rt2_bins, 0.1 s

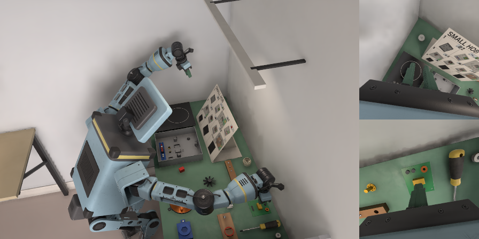R 606 -554 61, 0 -1 -100, -33 -95 1, 0. L 663 270 352, 29 -1 -96, 0 -100 1, 22. Base. Camera -58 -1140 1454, 30 67 -68, 88 -47 -8

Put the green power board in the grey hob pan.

0 128 129 123 128 128 130 162 128 128 128 128 128 128 204 128 128 128
